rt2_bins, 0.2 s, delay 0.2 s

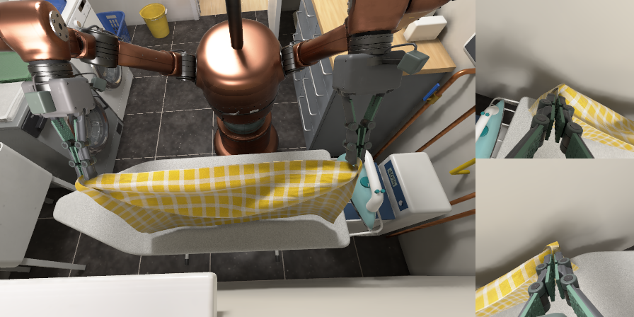R 755 -325 1309, 67 0 -74, -13 -98 -12, 2. L 755 232 1310, 65 0 -76, 5 -100 4, 2. Camera 964 22 1730, -45 -5 -89, 3 100 -7

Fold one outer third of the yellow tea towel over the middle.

0 157 127 127 129 111 126 255 158 127 128 128 111 128 255
